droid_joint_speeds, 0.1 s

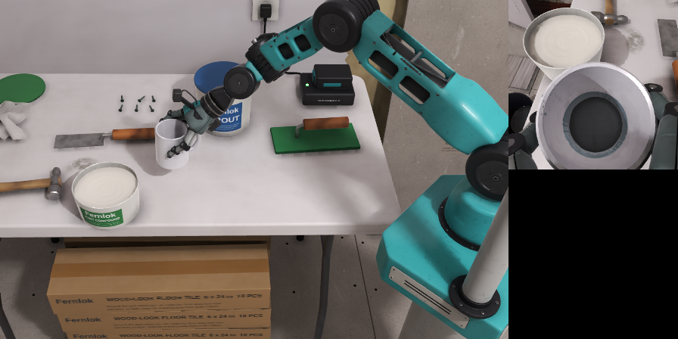R joints -8 60 82 -34 -1 51, 667 261 880, 43 62 -65, 84 -54 4, 65, tips 0 -39 121, 19 36 123, 0 41 123, -19 42 123. Camera -166 900 1798, 48 -54 -70, -73 -68 3

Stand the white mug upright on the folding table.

[0.09, 0.17, 0.32, -0.06, -0.38, -0.31, 0.53, 0.000, 0.000, 0.000, 0.000, 0.000, 0.000, 0.000, 0.000, 0.000, 0.000, 0.000, 0.000]
